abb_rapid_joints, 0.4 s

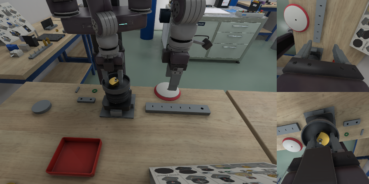R joints -24 38 23 99 1 20 42, 408 -36 159, 0 1 -100, -34 -94 -1, 50. L joints -4 41 23 74 0 42 -106, 531 161 212, 0 0 -100, 94 -35 0, 70. Torso joints 881. Base. Camera 851 -71 499, -69 23 -68, 30 95 2
T_ROB_R: MoveAbsJ [-23.6,37.5,23.5,99.1,1.4,19.6,42.4], vmax, fine, tool0;
T_ROB_R: g_MoveTo 49.9;
T_ROB_L: MoveAbsJ [-3.5,40.7,22.8,74.3,-0.4,42.0,-106.4], vmax, fine, tool0;
T_ROB_L: g_MoveTo 70.5;
Set_torso [880.6];
Set_base [0.0,0.0,0.0];

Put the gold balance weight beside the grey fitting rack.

T_ROB_R: MoveAbsJ [-23.6,37.6,23.4,99.1,1.4,19.7,42.3], vmax, fine, tool0;
T_ROB_R: g_MoveTo 9.9;
Set_base [-0.1,0.0,0.0];
